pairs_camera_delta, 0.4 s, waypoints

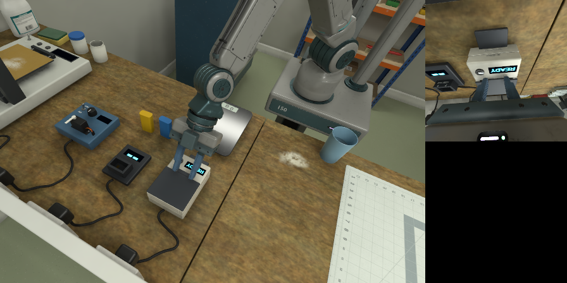R -69 70 588, -32 87 37, 88 42 -22, 36. Camera 573, 10 -63 -77

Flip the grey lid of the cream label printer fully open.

position x=+0 y=-8 z=-14 rotation rx=+0.2 ry=+0.0 rz=-0.1 grip=-4
